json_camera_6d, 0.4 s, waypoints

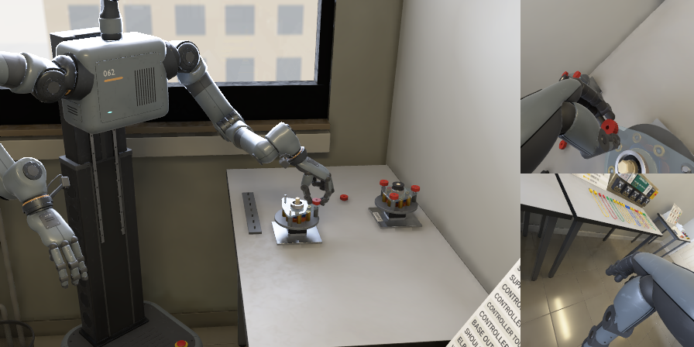R -440 210 1316, -1 92 40, 71 29 -64, 96, tips 17 -13 122, 29 106 123, 6 107 125, -18 107 121. L 169 78 1744, 1 90 43, -100 0 1, 21, tips 17 -27 124, 25 -64 125, 6 -64 125, -13 -40 61. Base. Camera 883, 1 -92 -40
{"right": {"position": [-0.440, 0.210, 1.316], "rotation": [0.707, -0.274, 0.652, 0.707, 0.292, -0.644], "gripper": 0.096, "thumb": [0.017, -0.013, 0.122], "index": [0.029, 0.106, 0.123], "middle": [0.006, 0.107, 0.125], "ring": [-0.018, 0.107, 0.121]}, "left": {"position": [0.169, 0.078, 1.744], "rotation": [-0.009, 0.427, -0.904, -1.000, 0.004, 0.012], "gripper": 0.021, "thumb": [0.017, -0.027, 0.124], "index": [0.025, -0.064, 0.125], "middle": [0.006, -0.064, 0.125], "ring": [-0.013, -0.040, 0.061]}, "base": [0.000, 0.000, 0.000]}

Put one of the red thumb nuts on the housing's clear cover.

{"right": {"position": [-0.440, 0.210, 1.316], "rotation": [0.707, -0.274, 0.652, 0.707, 0.292, -0.644], "gripper": 0.096, "thumb": [0.017, -0.013, 0.122], "index": [0.029, 0.106, 0.124], "middle": [0.006, 0.107, 0.125], "ring": [-0.018, 0.107, 0.121]}, "left": {"position": [0.168, 0.078, 1.745], "rotation": [-0.388, 0.385, -0.838, -0.922, -0.150, 0.358], "gripper": 0.004, "thumb": [0.018, -0.041, 0.120], "index": [0.024, -0.056, 0.123], "middle": [0.006, -0.056, 0.121], "ring": [-0.013, -0.042, 0.059]}, "base": [0.000, 0.000, 0.000]}
